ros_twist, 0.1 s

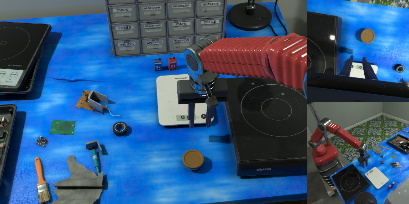R 594 342 77, 7 1 -100, 0 100 1, 36. Camera -200 457 1036, 68 1 -73, -4 -100 -5

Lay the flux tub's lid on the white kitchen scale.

twist: {linear: {x: -0.183, y: 0.060, z: -0.014}, angular: {x: 0.01, y: 0.04, z: 0.00}}
gripper: {position: 0.076}
